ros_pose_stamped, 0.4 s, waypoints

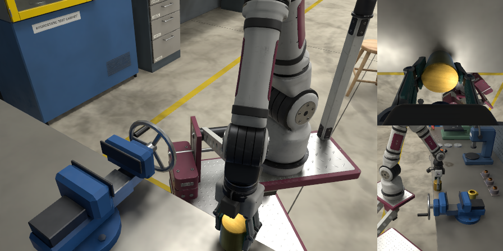R 561 -213 902, 0 1 -100, -71 -70 0, 61. Camera 959 -385 1491, -80 14 -59, 17 98 0
pose: {position: {x: 0.5605, y: -0.2132, z: 0.9016}, orientation: {x: -0.923, y: 0.384, z: 0.004, w: 0.003}}
gripper: {position: 0.0608}

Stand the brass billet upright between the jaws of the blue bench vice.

pose: {position: {x: 0.5536, y: -0.2270, z: 1.0241}, orientation: {x: -0.923, y: 0.384, z: 0.003, w: 0.002}}
gripper: {position: 0.0510}
